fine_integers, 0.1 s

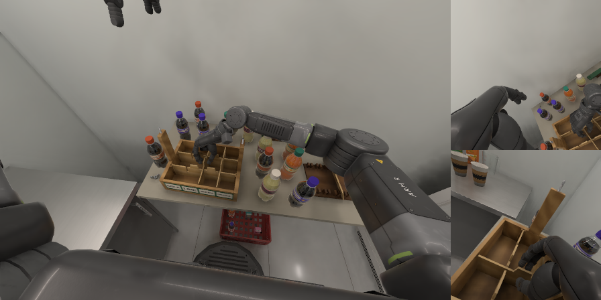R 399 133 1009, -26 7 -96, 9 99 5, 16, tips 15 30 124, 24 61 125, 6 62 125, -10 41 60, -22 40 54. L 389 200 1441, 0 0 -100, -100 0 0, 96, tips 15 12 123, 24 -105 124, 6 -106 125, -10 -40 66, -22 -39 60. Head 7 50. Camera 69 11 1483, 64 8 -77, 12 -99 0
39887,13307,100937,-1188,-28725,-901,1645,1474,3035,12406,2394,6150,12524,625,6210,12531,-1019,4107,5959,-2186,3998,5375,38933,20011,144103,22194,-22161,-23,9600,1507,1229,12299,2392,-10536,12436,591,-10616,12531,-996,-3992,6598,-2164,-3894,5984,1239,8730

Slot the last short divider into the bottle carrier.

39909,13291,102374,-1187,-28727,-906,1673,1479,3064,12406,2392,6157,12532,621,6218,12534,-1020,3998,6206,-2078,3883,5821,39637,19807,142836,21892,-22537,59,9058,1507,429,12399,2392,-9436,12536,591,-9766,12531,-999,-3985,6571,-2094,-3893,6060,1237,8728
